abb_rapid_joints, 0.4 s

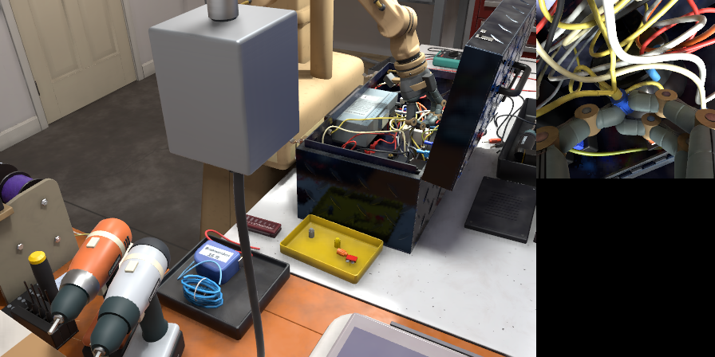R joints -94 42 92 3 28 -77, 11 430 137, -10 36 -93, -90 37 24, 0, tips 0 -8 108, 10 8 110, -10 -1 107. Torso joints 445. Camera 991 669 647, -70 -46 -54, -52 85 -5
MoveAbsJ [-94.2,41.9,92.5,3.1,28.4,-77.4], vmax, fine, tool0;
g_MoveTo 0.0;
Set_thumb [0.0,-8.0,108.3];
Set_index [9.7,8.0,109.8];
Set_middle [-9.7,-1.1,107.4];
Set_torso [444.8];

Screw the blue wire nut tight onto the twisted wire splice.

MoveAbsJ [-104.1,44.8,87.1,-38.3,38.9,-42.3], vmax, fine, tool0;
g_MoveTo 0.5;
Set_thumb [0.0,-0.2,102.5];
Set_index [9.7,-2.0,104.8];
Set_middle [-9.7,-4.6,104.9];
